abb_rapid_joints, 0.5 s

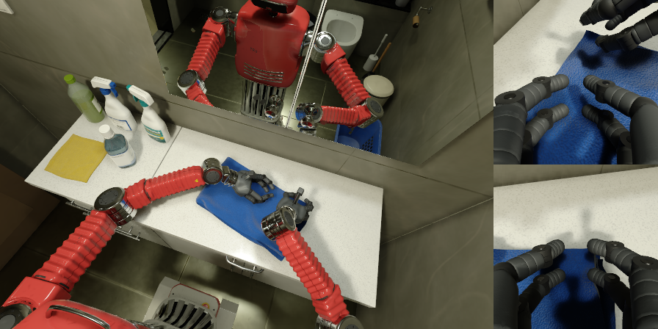R joints 75 50 -55 113 -143 97 -32, 640 -321 72, 66 -27 -70, -26 -96 12, 23, tips 18 -19 146, 18 20 147, -18 21 147, -18 -20 147. L joints 83 5 -72 64 -80 43 -126, 653 -205 42, 17 -86 -48, -98 -19 0, 14, tips 18 15 146, 18 -15 147, -18 -15 147, -18 15 146. Torso joints 314. Camera 257 -206 922, 48 11 -87, 32 -95 5
T_ROB_R: MoveAbsJ [74.8,50.4,-54.9,113.2,-142.5,96.8,-31.8], vmax, fine, tool0;
T_ROB_R: g_MoveTo 22.7;
T_ROB_R: Set_thumb [18.5,-18.8,146.4];
T_ROB_R: Set_index [18.4,19.9,146.7];
T_ROB_R: Set_middle [-18.4,20.9,146.8];
T_ROB_R: Set_ring [-18.4,-20.1,146.8];
T_ROB_L: MoveAbsJ [82.8,5.4,-71.6,64.3,-80.2,43.4,-126.1], vmax, fine, tool0;
T_ROB_L: g_MoveTo 14.0;
T_ROB_L: Set_thumb [18.5,14.9,146.4];
T_ROB_L: Set_index [18.4,-15.1,146.7];
T_ROB_L: Set_middle [-18.4,-15.1,146.7];
T_ROB_L: Set_ring [-18.4,14.9,146.4];
Set_torso [313.7];

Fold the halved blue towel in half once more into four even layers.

T_ROB_R: MoveAbsJ [76.3,46.0,-58.3,109.1,-144.0,100.5,-33.5], vmax, fine, tool0;
T_ROB_R: g_MoveTo 6.1;
T_ROB_R: Set_thumb [18.5,-11.1,145.4];
T_ROB_R: Set_index [18.4,9.6,144.7];
T_ROB_R: Set_middle [-18.4,10.6,144.8];
T_ROB_R: Set_ring [-18.4,-9.8,144.8];
T_ROB_L: MoveAbsJ [82.7,5.4,-71.5,64.2,-80.1,43.4,-126.1], vmax, fine, tool0;
T_ROB_L: g_MoveTo 13.9;
T_ROB_L: Set_thumb [18.5,15.0,146.4];
T_ROB_L: Set_index [18.4,-15.4,146.8];
T_ROB_L: Set_middle [-18.4,-15.8,146.9];
T_ROB_L: Set_ring [-18.4,15.1,146.7];
